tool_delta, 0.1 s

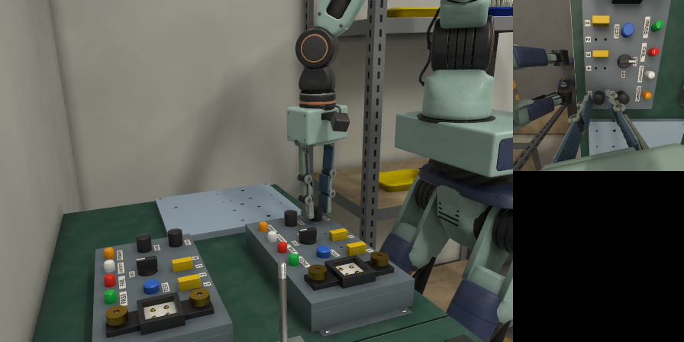R 103 284 751, 0 100 0, -83 -1 -56, 30. Base. Camera 348, -1 28 96, 100 3 0

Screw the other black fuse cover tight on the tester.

R500500499500500448499 B500500500
